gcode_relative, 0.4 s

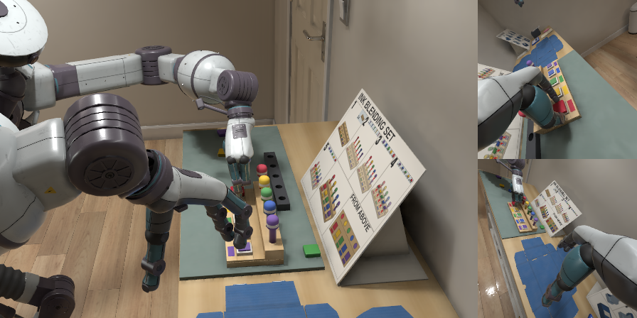R 499 -636 291, 0 0 -100, 87 50 0, 119, tips 21 -14 152, 30 130 154, 6 130 155. L 674 -95 57, 0 -3 -100, 10 99 -3, 16, tips 22 -32 154, 23 -83 155, 9 -54 90. Base. Camera 443 -1235 763, 18 86 -48, 98 -22 -3

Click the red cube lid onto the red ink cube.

T2 G91 G1 X-0.2 Y0.1 Z-1.5 A0.3 B0.3 C-0.5 S1.7
